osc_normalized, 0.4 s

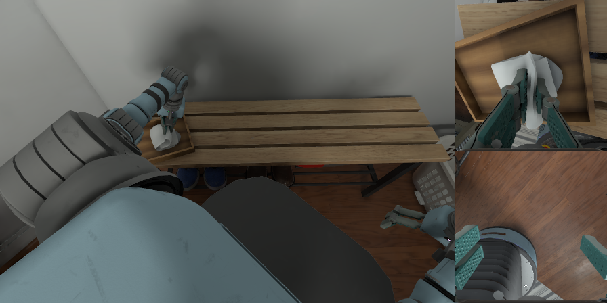R 455 -211 599, 0 0 -100, 0 -100 0, 120. L 285 550 516, -22 20 -95, 69 -66 -30, 9. Camera 83 48 1187, 36 35 -86, 69 -72 -1

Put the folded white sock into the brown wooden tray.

[0.000, 0.000, 0.000, 0.000, 0.000, 0.000, -1.00, 0.003, -0.008, -0.073, -0.054, -0.066, 0.001, 0.93]
